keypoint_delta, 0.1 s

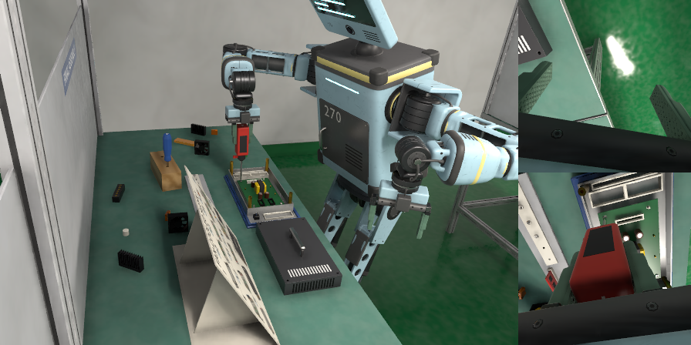R -25 616 1417, 2 100 0, 96 -1 28, 42. L 380 622 919, 0 100 -1, 97 0 -24, 110. Base. Camera 806, 3 46 89, 100 -6 0

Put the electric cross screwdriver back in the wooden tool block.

R494488502509501502489501497 L500500500 B500500500
